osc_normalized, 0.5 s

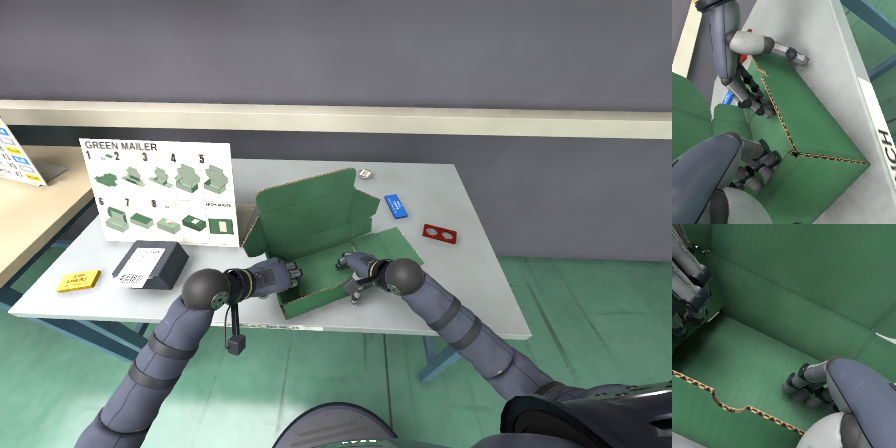R 450 -100 18, 2 26 -96, 98 19 7, 86, tips 15 -3 125, 21 97 126, 4 97 126, -13 98 122, -27 96 106. L 452 79 47, 41 9 -91, -22 98 0, 51, tips 15 -28 123, 21 -92 126, 4 -94 126, -12 -90 121, -27 -90 109. Base. Head -10 48. Camera 125 -13 623, 66 -12 -74, -17 -98 0

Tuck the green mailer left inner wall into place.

[0.006, -0.005, 0.180, 0.004, 0.015, 0.005, -0.77, -0.002, -0.008, -0.001, 0.000, 0.000, 0.000, 0.000, 0.000, 0.000, -0.007, 0.008, 0.000, 0.000, 0.000, 0.000, 0.013, -0.051, 0.004, 0.000, 0.000, 0.000, 0.04, 0.000, -0.006, 0.000, 0.000, 0.016, 0.003, 0.000, 0.006, 0.000, 0.001, 0.013, 0.000, 0.000, 0.000, 0.000, 0.000, 0.000, 0.000, 0.000, 0.000]
